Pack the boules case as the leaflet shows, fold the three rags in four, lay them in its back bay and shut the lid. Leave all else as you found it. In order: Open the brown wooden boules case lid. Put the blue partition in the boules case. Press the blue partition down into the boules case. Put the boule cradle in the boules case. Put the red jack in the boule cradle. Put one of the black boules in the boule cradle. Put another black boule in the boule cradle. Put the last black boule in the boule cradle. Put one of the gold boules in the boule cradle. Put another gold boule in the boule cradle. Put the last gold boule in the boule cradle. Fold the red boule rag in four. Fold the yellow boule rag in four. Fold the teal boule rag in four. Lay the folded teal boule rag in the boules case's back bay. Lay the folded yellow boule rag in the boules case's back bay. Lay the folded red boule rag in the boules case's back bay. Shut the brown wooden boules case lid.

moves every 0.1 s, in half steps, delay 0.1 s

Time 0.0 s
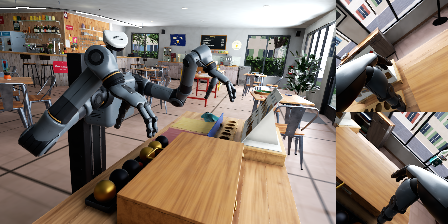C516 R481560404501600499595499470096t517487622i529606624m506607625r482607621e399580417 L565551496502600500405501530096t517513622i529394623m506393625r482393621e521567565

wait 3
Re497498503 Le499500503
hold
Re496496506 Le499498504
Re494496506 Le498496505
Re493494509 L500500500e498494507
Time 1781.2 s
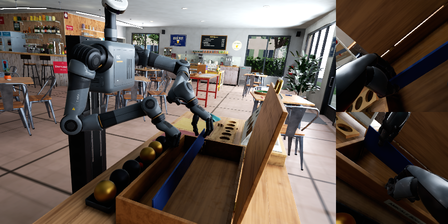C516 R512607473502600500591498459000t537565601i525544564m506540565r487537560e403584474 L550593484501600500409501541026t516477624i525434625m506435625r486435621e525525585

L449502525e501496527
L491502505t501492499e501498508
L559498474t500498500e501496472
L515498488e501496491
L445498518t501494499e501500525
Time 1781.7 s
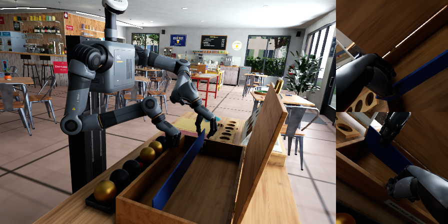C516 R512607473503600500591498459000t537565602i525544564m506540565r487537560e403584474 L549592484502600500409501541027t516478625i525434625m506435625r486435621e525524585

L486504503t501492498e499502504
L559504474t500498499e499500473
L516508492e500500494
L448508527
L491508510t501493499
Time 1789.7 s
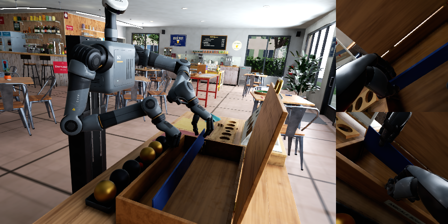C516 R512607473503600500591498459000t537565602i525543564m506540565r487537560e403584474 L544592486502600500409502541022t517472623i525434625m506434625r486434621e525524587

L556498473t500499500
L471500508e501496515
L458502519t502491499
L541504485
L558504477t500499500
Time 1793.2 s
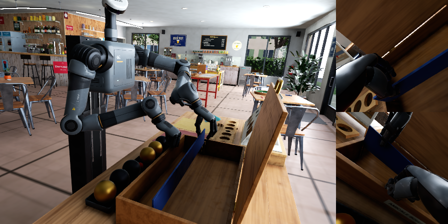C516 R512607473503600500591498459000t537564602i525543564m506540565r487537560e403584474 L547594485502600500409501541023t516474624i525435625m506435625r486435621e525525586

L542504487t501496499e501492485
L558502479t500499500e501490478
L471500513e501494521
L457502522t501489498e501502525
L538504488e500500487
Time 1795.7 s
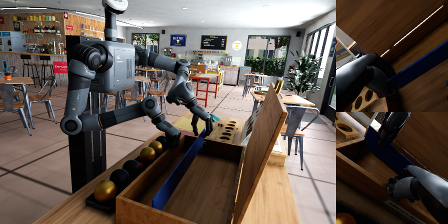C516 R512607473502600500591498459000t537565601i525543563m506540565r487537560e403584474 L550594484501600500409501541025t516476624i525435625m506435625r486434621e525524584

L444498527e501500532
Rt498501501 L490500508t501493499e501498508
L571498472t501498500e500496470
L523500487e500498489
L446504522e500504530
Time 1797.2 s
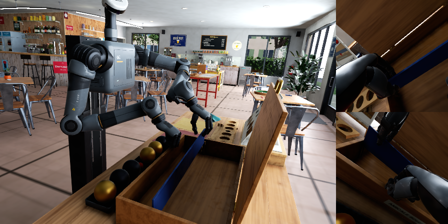C516 R512607473503600500591498459000t537565601i525544564m506540565r487537560e403584474 L547592487502600500409502541021t517472623i525434625m506435625r486434621e525523587

L514502486e500498489
L438498518e501498525
L488502502t502492499e500500506
L571504474t501498500e500498470
Rt497500501 L526508490
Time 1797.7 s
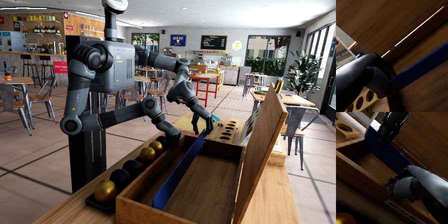C516 R512607473502600500591498459000t537565601i525544564m506540565r487537560e403584474 L551592484501600500409501541026t516478624i525435625m506435625r486434621e525523584

L449508525
L486506509t500492499
L558500479t500498499e500494477
L513504489e501494491
Rt498500501 L436508517e500504523
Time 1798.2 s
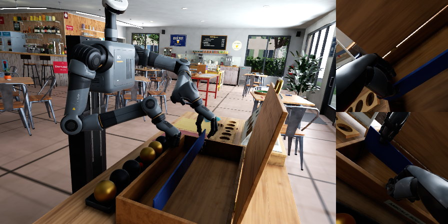C516 R512607473503600500591498459000t537565602i525544564m506540565r487537560e403584474 L550593485502600500409502541026t516477624i525435625m506435625r486435621e525523585

L484508502t501493499e499504504
L565500474t500498500e500496470
L518500491e500500494
L440502524e500502530
L487502505e500500506
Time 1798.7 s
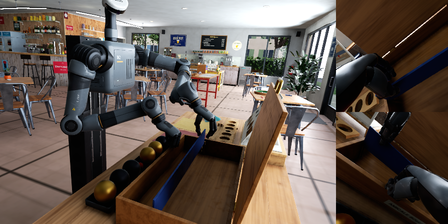C516 R512607473503600500591498459000t537565602i525543564m506540565r487537560e403584474 L545593486502600500409502541021t517473624i525435625m506435625r486435621e525523587

L564498471e500494470
L515502484e500496489
L438506518
L485506505
L568502477
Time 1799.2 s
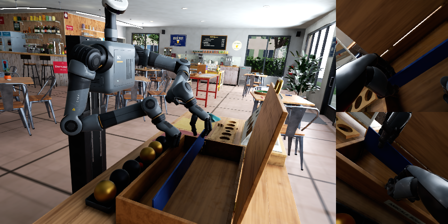C516 R512607473502600500591498459000t537565601i525543563m506540565r487537560e403584474 L545593486502600500409502541021t517472624i525434625m506434625r486434621e525524586

L523504494e501496496
L447504525e501498532
L493504509e500498513
Rt498501501 L570500477e499498475
L525500493e501498496
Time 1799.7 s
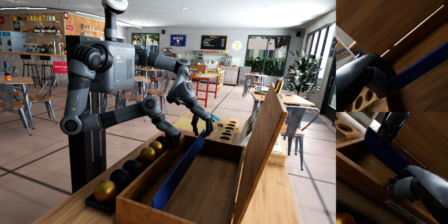C516 R512607473502600500591498459000t537565601i525544563m506540565r487537560e403584474 L551593484502600500409501541026t516477624i525435625m506435625r486434621e525523584

Rt498501501 L445502524e501498532
L489504504t501492499
L563500469t500498500
L515498484
L434498517e501496527
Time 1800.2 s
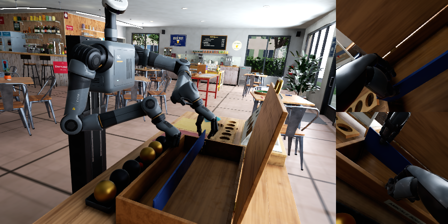C516 R512607473503600500591498459000t537565602i525544564m506540565r487537560e403584474 L550593484501600500409501541026t515478625i525435625m506435625r486435621e525523585

Rt498501500 L480500503t502492499e501496508
L563500475t501498499e500498470
Rt498500501 L519506489e500498494
L444510520e500504523
L487508505e499504504
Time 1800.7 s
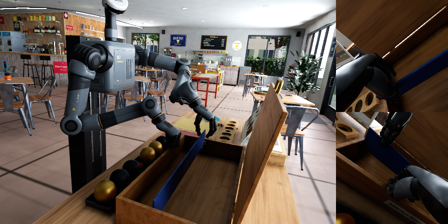C516 R512607473503600500591498459000t537565602i525543564m506540565r487537560e403584474 L544593485502600500409502541021t517473623i525435625m506435625r486435621e525523586

L564502472t500499500e499498473
L517504489e500500494
L442506523e500504530
L488506509t501494500e500504511
L568502476t500498500e499498475
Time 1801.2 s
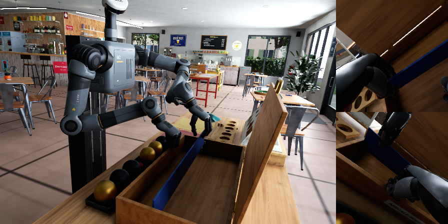C516 R512607473503600500591498459000t537565601i525543564m506540565r487537560e403584474 L545594486502600500409502541022t517472624i525434625m506434625r486434621e525524586

L520502491e501496496
L442500523e501502525
L488504507t501494499e500502511
L570504475t500498500e499498473
L544504482e500496483
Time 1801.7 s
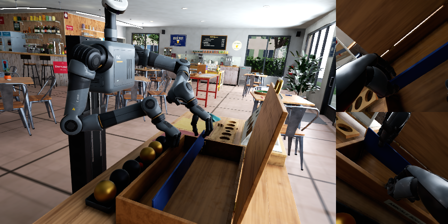C516 R512607473502600500591498459000t537565601i525544564m506540565r487537560e403584474 L550594484502600500409501541025t516476624i525435625m506435625r486434621e525523584

Rt498500501 L474504510
L462504518t502489498
Lt501496499
Lt500499500
L502504495t500501500
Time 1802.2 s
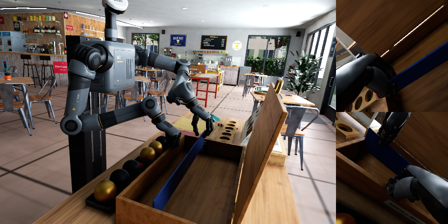C516 R512607473502600500591498459000t537565602i525544564m506540565r487537560e403584474 L546594486502600500409502541019t517470623i525435625m506435625r486435621e525524586

hold
L504506499t500501500
L506510498t500498500i500503500m500503500r500503500
L506512498t500496500i500505500m500505500r500505500
L504510499t500496500m500505500
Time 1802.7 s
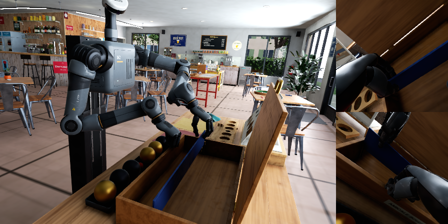C516 R512607473503600500591498459000t537565602i525544564m506540565r487537560e403584474 L546595485502600500409502541015t517469623i525437625m506438625r486437621e525524586

L504508499t500496500i500505500m500505500r500505500
Lt500496500i500505500m500505500r500505500
Lt500496500i500505500m500501500r500505500
Lt500496500m500499500r500505500
Lt500496500i500500499r500501500
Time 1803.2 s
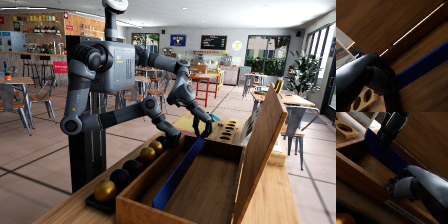C516 R512607473503600500591498459000t537565602i525544564m506540565r487537560e403584474 L546596485502600500409502541005t517464624i524443625m506442625r487444621e525525586

Lt500499500i500502500m500501500r500501499
Lt501491497i499507498m500504499r500503499
L504504499t502482492i499513495m500507497r500504498
L504508499t503476489i499516493m500508496r500505498
L504510499498500501500
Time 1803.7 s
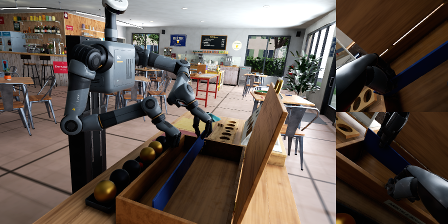C516 R512607473503600500591498459000t537565602i525544564m506540565r487537560e403584474 L546596485502600500409502541001t517462623i524445624m506444624r487444621e525525586

L504512499
L504514499499500503500
L502516499499500503500
L504516499496500501500
L504516499
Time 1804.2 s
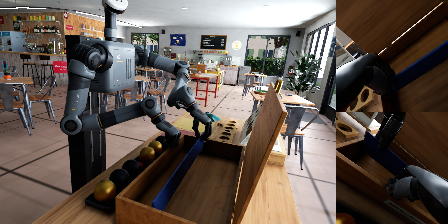C516 R512607473502600500591498459000t537565602i525544564m506540565r487537560e403584474 L546599485501600498409502541000t517461623i524445625m506444624r487444621e525527586

L504516499
L503514497499498503500
Rt497500501
hold
hold
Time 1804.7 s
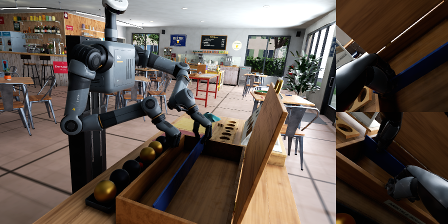C516 R512607473502600500591498459000t537565601i525544564m506540565r487537560e403584474 L547602485500600497409501541000t516462623i524445624m506444624r487444621e524529586

hold
L503504497
L503508497
L501514497498500501500
L501516497
Rt498501501 L501518497e499504496
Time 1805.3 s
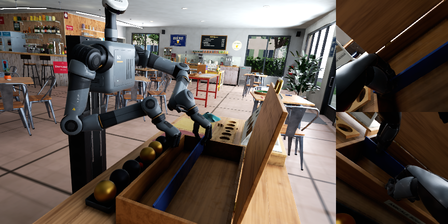C516 R512607473502600500591498459000t537565602i525544564m506540565r487537560e403584474 L547604485500600496409502541000t516462623i524445624m506444624r487444621e524530587

L501520497e499502496
L503518497498500501500
L503516497
L503516497
L503516497
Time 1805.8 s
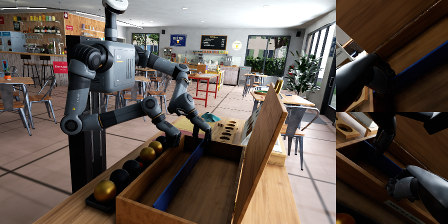C516 R512607473502600500591498459000t537565602i525544564m506540565r487537560e403584474 L547608486500600495409502541000t516462623i524445624m506444624r487444621e523532586

L503514497
L501514497
L501516497501500502500t505476490m500505498
L504516499
hold
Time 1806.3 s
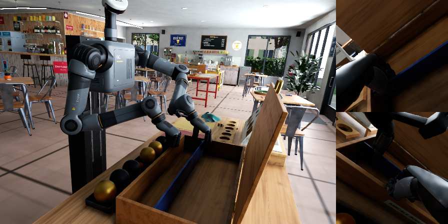C516 R512607473502600500591498459000t537565602i525544564m506540565r487537560e403584474 L547609485500600494409502541000t517462623i524445624m506444624r487445621e523532586

Rt498500501
hold
hold
L502518499t506469484i498519491m500507497r500505498
L502520499t506467483i498520491m500508497
L502524499
L502526499i498520490
Rt498499501 Lt505467482m500509495r500504499
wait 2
L501518502
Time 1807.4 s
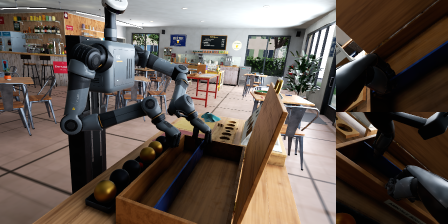C516 R512607473502600500591498459000t537565601i525544563m506540565r487537560e403584474 L547609485500600494409503541000t516462622i524446624m506445623r487445621e523533586

L501512502
L503506501
L502500499
L502496499
L504494499
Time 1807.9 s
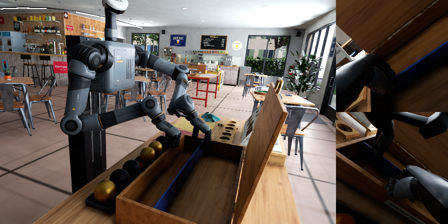C516 R512607473502600500591498459000t537565601i525543563m506540565r487537560e403584474 L546608485499600495409502541000t516461622i524445624m506445624r487445621e523532586

Rt498500501 Lt506467483r500505498
hold
Rt498501501
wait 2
L503506497
L503512497
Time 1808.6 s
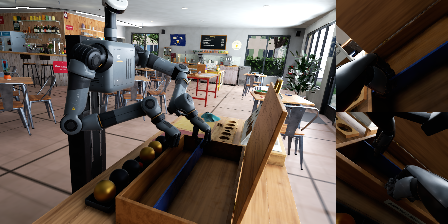C516 R512607473502600500591498459000t537565601i525543563m506540565r487537560e403584474 L547608485500600495409502541000t516461622i524446624m506445623r487445621e523532586

L503514497
L503510497t504474489i499516493m500507497r500504498
L501508497t501491497i500505498m500502499r500501500
Lt500501500i500499500m500499500r500499500
Li500499500m500499500r500498500
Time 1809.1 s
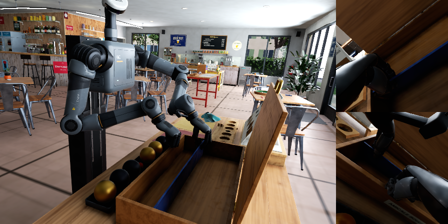C516 R512607473502600500591498459000t537565601i525543564m506540565r487537560e403584474 L547609485500600495409502541002t516463623i524445624m506444624r487444621e523533586

L502506499t500501500i500498500m500498500r500498500
Lt500501500i500498500m500497500r500497500
Lt500505500i501493500m500494500r499493500
Lt501512500i501488500m500489500r499488500
Lt501514501i501487500m500488501r499488500
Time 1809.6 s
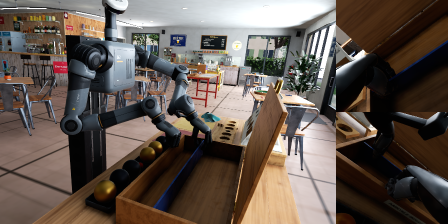C516 R512607473502600500591498459000t537565601i525543564m506540565r487537560e403584474 L547609485499600495409502541016t516469623i525437625m506437624r486436621e523533586

Li501491500m500491501r499491500
L506504498
hold
L503502497
hold
hold
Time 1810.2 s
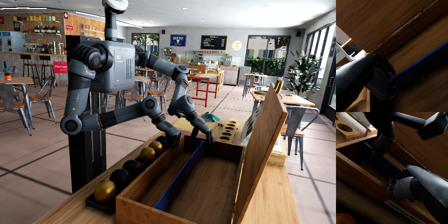C516 R512607473502600500591498459000t537565601i525543564m506540565r487537560e403584474 L547609485499600495409502541035t517479624i526428625m506428625r485427621e523533586

R496506495 L501484497502502499500t500502500i500498500m500498500r500499500e506482500
R495486491 L501462497502504499500t500501500e510470503
R493456481t499501500 L503436501506506498500t500505500i501494500m500494500r500495500e511458507
R489430470t500502498 L502420506508508497500t500502500i500498500m500498500r500498500e512450509
R484436449497504499500t500502498 L507422521507514495500t500506500i501494500m500494500r499494500e510446528
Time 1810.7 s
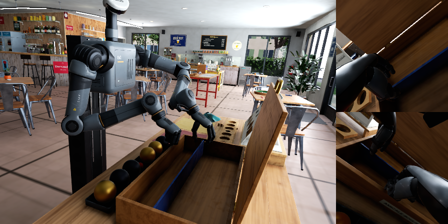C516 R511599469501600499591499459000t537563603i525543564m506540565r487537560e405584473 L547597486501600498411502545043t516483624i526423625m506423625r485424621e525525587

R480450426497508497500 L518436538507522495500t500502500i500499500m500499500r500498500e506450547
R477464413497510497500 L531458557505528496500t500507500i501494500m500494500r499493500e500452566
R473470408497510497500 L538472571505534496500t500502500i500499500m500499500r500499500
R472470406497510497500 L542476581505534496500t500506500i501494500m500494500r499494500
R472466404496510495500 L543474582505534496500t500502500i500498500m500498500r500499500
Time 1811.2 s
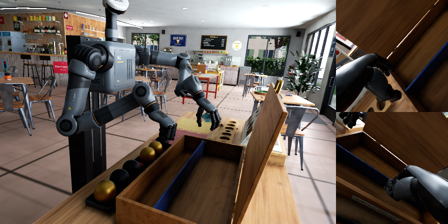C516 R504588446504600497587495451000t537563603i525543564m506540565r487537560e402583467 L555585501506600502425503567054t516488624i527418625m506418625r484418621e524513605

R470466405496510495500 L543474584507536495500t500507500i501493500m500493500r499493500
R467468410496510495500 L543474582507534495500t500502500i500498500m500498500r500498500
R464468411494510496500 L544476582505534496500t500507500i501494500m500493500r499493500e472446553
R460468412495512498500 L546478581505534496500t501503500i500498500m500497500r500497500e473450544
R457468411495512498500 L550480580505536496500t501508500i501493500m500492500r499493500e474454535
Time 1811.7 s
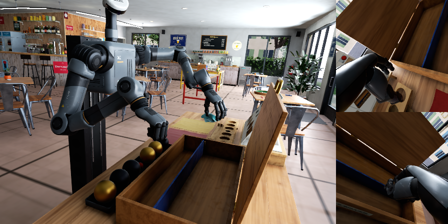C516 R495579421507599493582490444000t537563603i525543564m506540565r487537560e399581462 L567579524511599504451502587068t516496624i527411625m506411625r484410621e517500622

R456468407494512496500 L549486578503536497500t500503500i500497500m500497500r500497500
R459468404496512495500 L548492574501536497500t500507500i501492500m500493500r499493500
R464468407496512495500 L547494570501534497500t500503500i500496500m500497500r500496500
R464466411494512496500 L547496570501536497500t500506500i501494500m500494500r499494500
R461464416494512496500 L545498571501536497500
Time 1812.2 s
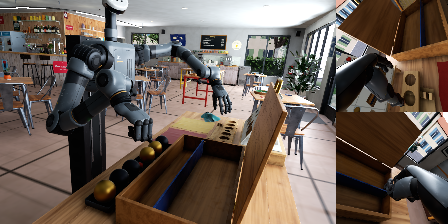C516 R484571396510599488575484436000t537563603i525543564m506540565r487537560e398578456 L580576544516599501481502598085t517504624i528402625m506403625r483402621e513497628

R461464416494512496500 L545498571501536497500t500505499i500496500m500495500r500496500
R462466414496512495500 L547496572501536496500i500497500m500496500r500497500
R462466412496512495500 L550496573501536496500t500503499i500497500m500496500r500496500
R461468414494512496500 L552498575501536497500e520528474
R459470417495512498500 L554496574501536497500t500503499i500498499m500497499r500497499e526524459
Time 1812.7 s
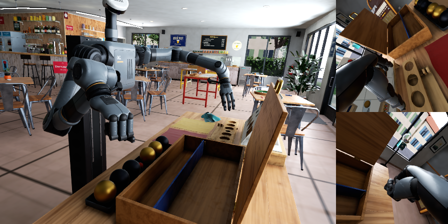C516 R474561373513598483567479429000t537563603i525543564m506540565r487537560e400574447 L593575564518598495515502599096t517509623i529398625m506396625r482396622e515505626

R463470422497512497500 L550490569501534496500i500498499
R469472432496510495500 L543492559501528497500t500503500i500496499m500498500r500498500
R474474446497508497500 L534496547501522497500t501500500i500497499m500500501r500500501
R481480460497506499500 L525500534503516497500t501501499i501495498m500499500r500499500
R486486473497506499500 L515500524504510499500t500501500m500499500
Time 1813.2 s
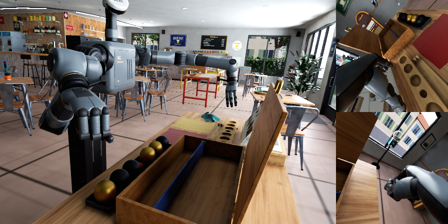C516 R466554357514597480560476424000t537563603i525543564m506540565r487537560e401569439 L603574578519598490538502592096t517512622i529398625m506394625r482394621e522511613

R493492486 L507500512502506499500
hold
L501500502
hold
hold
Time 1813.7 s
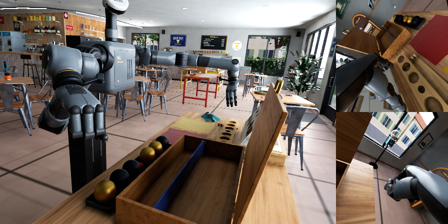C516 R465553355514597479559475423000t537563603i525543564m506540565r487537560e402569438 L604574580519598490541501591096t517513622i529398625m506393625r482393621e523512609

hold
R498500501
R495498504 L499498503
R493498505 L497498503
hold
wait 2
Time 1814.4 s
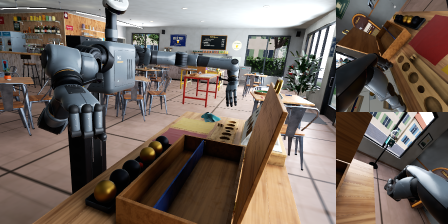C516 R464553355514597479559475423000t537563603i525543564m506540565r487537560e401569439 L603573580519598490541501591096t517513622i529398625m506393625r482393621e523511611

hold
hold
Lr501515502
Lr504546492
Lr505562464
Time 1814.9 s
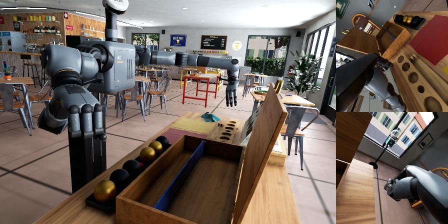C516 R464553355514597479559475423000t537563603i525543564m506540565r487537560e401569439 L604574580519598490541501591096t517513622i529398625m506393625r484414622e523511610

Lr503546448
Lr501518457
Lr500501483
Lr500500494
hold
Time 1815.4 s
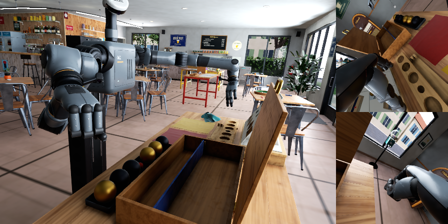C516 R464553355514597479559475423000t537563603i525543564m506540565r487537560e401569439 L604574580519598490541501591096t517513622i529398625m506393625r487459569e523511610

hold
hold
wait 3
R500504500 L500504500
R500516500e498514501 L500516500e499512498
R500530500e498530501 L500530500e500528500
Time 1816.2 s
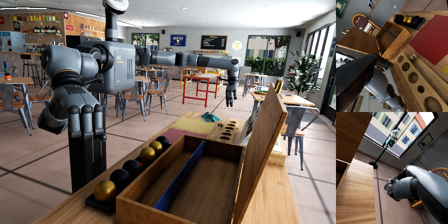C516 R464554355514597479559475423000t537563603i525543564m506540565r487537560e401570439 L604575580519598490541501591096t517513622i529398625m506393625r487460567e523512610

R500542500e498542501 L500540500e500540500
R500550500e498546505 L500550500e499546498
R500550500e498546505 L500550500e501546497
R500548500e499546504 L500548500e499546498
R500540500e500542500 L500540500e500542500
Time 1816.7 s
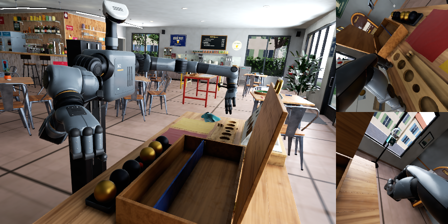C516 R464567355514597479559475423000t537563603i525543564m506540565r487537560e400582440 L604588580519598490541501591096t517513622i529398625m506393625r487460567e523524610

R500538500e500540500 L500538500e500540500
R500540500e500540500 L500540500e500540500
R500542500e501542502 L498542501e500540500
R500540500e498542501 L500540500e500540500
R500540500e498542501 L500540500e500542500
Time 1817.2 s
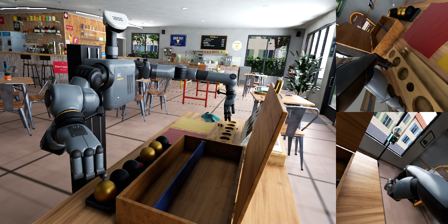C516 R464578355514597479559475423000t537563603i525543564m506540565r487537560e401592440 L604599580519598490541501591096t517513622i529398625m506393625r487460567e523535610

R498538501e500540500 L500538500e500540500
R498538501e500540500 L500538500e500538500
R501540502e500542500 L500540500e500540500
R500536500e501540497 L500536500e499540503
R500524500e502534493 L500524500e499532504
